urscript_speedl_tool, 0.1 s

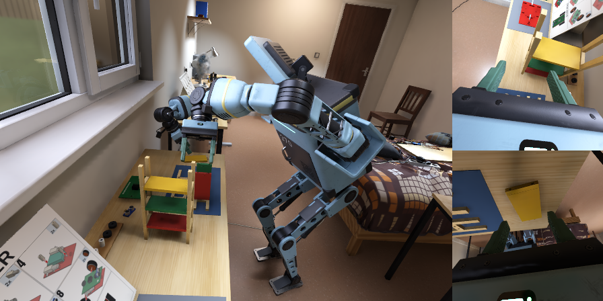R -143 514 1039, 53 83 13, -24 0 97, 70. L -57 341 620, 1 71 -71, -100 0 -1, 76. Base. Camera 581, 4 44 90, 100 -10 0

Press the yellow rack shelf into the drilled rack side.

speedl(in_tool([0.005, 0.004, 0.168, 0.00, 0.00, 0.00]), a=5) # right
rq_move(94) # right
speedl(in_tool([0.000, 0.000, 0.000, 0.00, 0.00, 0.00]), a=5) # left
rq_move(80) # left
set_base([0.000, 0.000, 0.00])
